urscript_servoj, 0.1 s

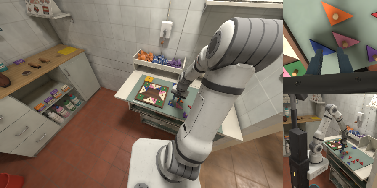R joints 12 18 126 1 35 22, 459 -80 70, 0 1 -100, -57 -82 -1, 29. Torso joints 455. Base. Camera 1 155 662, 64 5 -76, 8 -100 0
servoj([0.2019, 0.3192, 2.2040, 0.0128, 0.6180, 0.3920])
rq_move(189)
set_torso([0.455])
set_base([0.000, 0.000, 0.0000])

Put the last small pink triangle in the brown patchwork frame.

servoj([0.2685, 0.3123, 2.2415, -0.0012, 0.5850, 0.3979])
set_base([0.000, 0.000, -0.0004])
